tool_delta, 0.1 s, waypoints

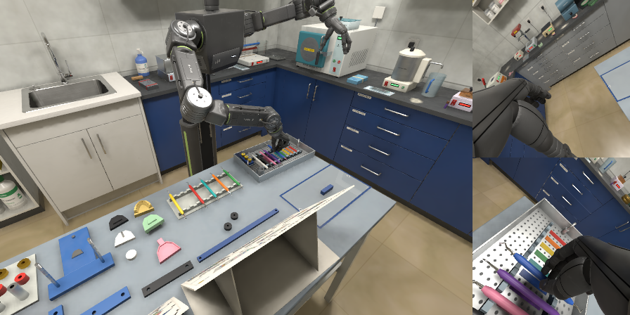R 181 598 863, -12 99 -7, 83 14 55, 4, tips 13 31 104, 20 47 105, 5 47 105, -9 35 47, -18 34 43. L 393 208 1010, 0 100 0, -80 0 60, 81, tips 13 10 103, 18 -89 104, 3 -90 105, -11 -90 102, -24 -88 86. Base. Camera 647, 0 60 80, 100 0 0

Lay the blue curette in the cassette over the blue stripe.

R500499500500500500496t502513495i499494498m499494497r500500501l500500500 L500500500500500500500 B500500500
